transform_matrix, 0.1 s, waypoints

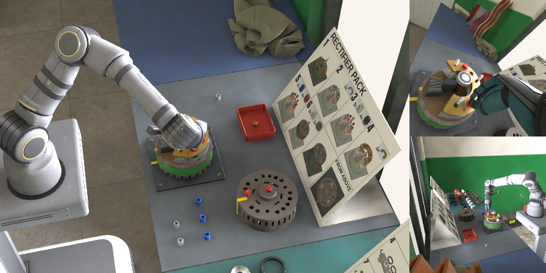R 465 -51 112, -10 10 -99, 67 74 1, 0, tips 12 36 103, 20 47 104, 5 44 102. Base. Camera 315 -1001 1279, 12 64 -76, 98 -21 -2
matrix: -0.732 0.675 -0.096 0.465 0.668 0.738 0.099 -0.051 0.138 0.008 -0.990 0.112; gripper: 0.000; thumb: 0.012 0.036 0.103; index: 0.020 0.047 0.104; middle: 0.005 0.044 0.102
base: 0.000 0.000 0.000

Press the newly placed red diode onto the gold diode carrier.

matrix: -0.729 0.675 -0.112 0.464 0.667 0.738 0.103 -0.051 0.152 0.000 -0.988 0.106; thumb: 0.015 0.049 0.097; index: 0.019 0.040 0.102; middle: 0.005 0.042 0.101
base: 0.000 -0.001 -0.001
